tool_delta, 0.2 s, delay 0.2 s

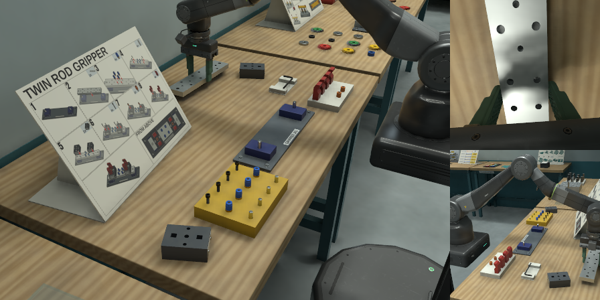R -74 582 1376, 0 100 0, -86 0 51, 58. Base. Camera 616, 1 53 85, 100 -1 0

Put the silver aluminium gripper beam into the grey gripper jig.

R518452454500500499490 B500500500
